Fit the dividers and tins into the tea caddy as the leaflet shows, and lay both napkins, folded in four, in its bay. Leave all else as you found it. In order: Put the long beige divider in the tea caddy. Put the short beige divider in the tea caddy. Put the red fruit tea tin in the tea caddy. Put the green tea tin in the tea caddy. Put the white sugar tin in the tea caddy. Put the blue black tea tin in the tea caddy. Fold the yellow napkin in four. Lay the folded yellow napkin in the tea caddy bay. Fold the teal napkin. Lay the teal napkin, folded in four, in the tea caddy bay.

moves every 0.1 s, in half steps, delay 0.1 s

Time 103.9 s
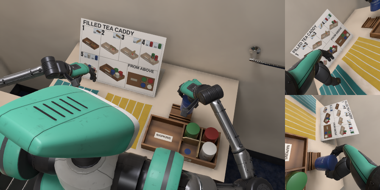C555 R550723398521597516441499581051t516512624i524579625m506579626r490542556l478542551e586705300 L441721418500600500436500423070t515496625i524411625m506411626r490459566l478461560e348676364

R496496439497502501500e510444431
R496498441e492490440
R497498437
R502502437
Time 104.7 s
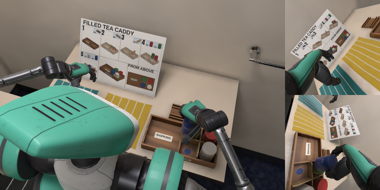C555 R549723375521597516442499582051t516512624i524579625m506579626r490542556l478542551e582706276 L441721418500600501436500423070t515496625i524411625m506411626r490459566l478461560e348676364

R502500501
hold
hold
R504498501 B499501500
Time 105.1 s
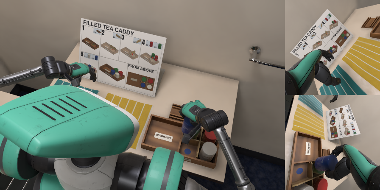C555 R549723375521597515442500582051t516512624i524579625m506579626r490542556l478542551e582706276 L441721418500600501436500423070t515496625i524411625m506411626r490459566l478461560e348676364

R507498505 B497502500
R506498506 B495503500
R507498509 B494503500
R511498510 B493504500
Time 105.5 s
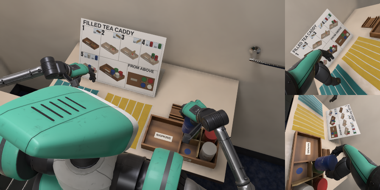C555 R549723375521597515442500582051t516512624i524579625m506579626r490542556l478542551e581705276 L440721418500600500436500423070t515496625i524411625m506411626r490459566l478461560e347676363

R516500514t499514498r500501499 B492505500
R518500515 B490507500
R517498517 B489507500
R517496517 B488507500
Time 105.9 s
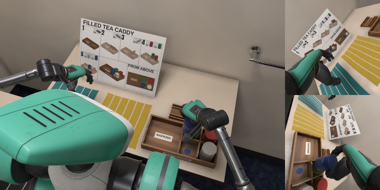C555 R550723376521597515442500582051t515512624i524579625m506579626r490543556l478542551e579702274 L436721414500600500436500423070t515496625i524411625m506411626r490459566l478461560e342676360

R521498518 B487508500
R524500521 B487509500
R524498521t501514499 B487508500
R523498523 B486508500
